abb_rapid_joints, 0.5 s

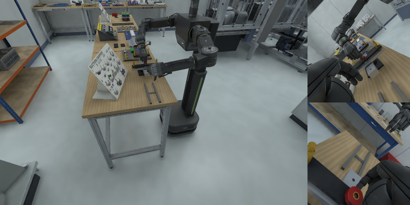R joints 81 27 -93 101 94 -49 -21, 445 48 1010, -2 2 -100, 0 100 2, 18, tips 14 18 104, 12 61 105, 5 37 58, -8 34 53, -18 34 48. L joints 82 77 -91 82 147 -80 -94, 445 355 1070, 0 -34 -94, -1 94 -34, 52, tips 13 -7 105, 20 -71 106, 6 -72 105, -9 -34 55, -18 -33 50. Torso joints 806. Base. Camera 655 1177 1595, -19 -71 -67, -97 23 2
T_ROB_R: MoveAbsJ [80.7,27.2,-92.9,101.0,94.3,-48.7,-21.1], vmax, fine, tool0;
T_ROB_R: g_MoveTo 18.3;
T_ROB_R: Set_thumb [13.9,18.5,104.3];
T_ROB_R: Set_index [12.1,61.4,105.4];
T_ROB_R: Set_middle [5.4,37.4,57.9];
T_ROB_R: Set_ring [-8.4,33.9,52.7];
T_ROB_R: Set_little [-18.1,34.0,47.5];
T_ROB_L: MoveAbsJ [81.5,77.1,-90.7,82.5,147.0,-80.5,-94.5], vmax, fine, tool0;
T_ROB_L: g_MoveTo 51.9;
T_ROB_L: Set_thumb [12.6,-7.0,104.7];
T_ROB_L: Set_index [19.7,-71.4,105.6];
T_ROB_L: Set_middle [5.8,-71.7,105.4];
T_ROB_L: Set_ring [-8.8,-34.2,55.5];
T_ROB_L: Set_little [-17.6,-33.0,49.8];
Set_torso [806.1];
Set_base [0.0,0.0,0.0];

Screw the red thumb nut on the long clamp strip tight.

T_ROB_R: MoveAbsJ [80.7,27.2,-92.9,100.9,94.3,-48.8,-21.0], vmax, fine, tool0;
T_ROB_R: g_MoveTo 11.3;
T_ROB_R: Set_thumb [-5.8,24.1,104.0];
T_ROB_R: Set_index [30.8,55.8,105.0];
T_ROB_R: Set_middle [5.4,37.4,57.2];
T_ROB_R: Set_ring [-8.4,33.9,52.3];
T_ROB_R: Set_little [-18.0,34.0,47.6];
T_ROB_L: MoveAbsJ [81.5,77.0,-90.7,82.4,147.0,-80.5,-94.5], vmax, fine, tool0;
T_ROB_L: g_MoveTo 52.1;
T_ROB_L: Set_thumb [12.7,-6.6,104.7];
T_ROB_L: Set_index [19.7,-71.6,105.6];
T_ROB_L: Set_middle [5.8,-71.8,105.4];
T_ROB_L: Set_little [-17.4,-33.0,49.8];
